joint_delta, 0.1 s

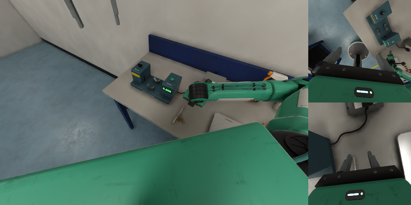R joints 67 65 -90 139 44 -98 121, 426 -326 84, 33 -33 -89, -73 -68 -1, 50. L joints 121 23 -91 82 117 -104 63, 578 77 472, 0 0 -100, 0 -100 0, 110. Torso joints 689. Camera 125 -17 608, 54 -12 -83, -21 -98 0

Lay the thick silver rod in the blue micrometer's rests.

R497487533483607533500500 L500500500500500500500500
